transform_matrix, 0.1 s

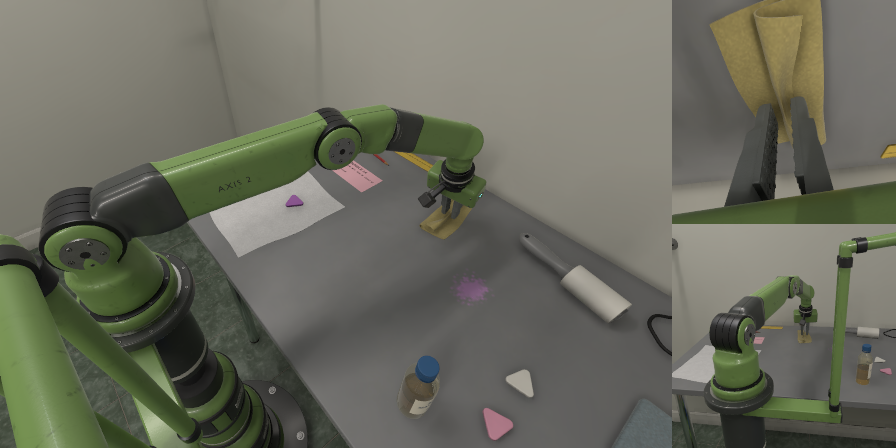R 635 -125 14, 26 4 -97, -16 99 0, 14. Camera 51 -417 588, 44 54 -71, 78 -63 0
matrix: -0.954 -0.157 0.256 0.635 -0.152 0.988 0.040 -0.125 -0.259 -0.001 -0.966 0.014; gripper: 0.014

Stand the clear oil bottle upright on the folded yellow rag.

matrix: -0.953 -0.157 0.257 0.635 -0.152 0.988 0.040 -0.125 -0.260 -0.001 -0.966 0.015; gripper: 0.015
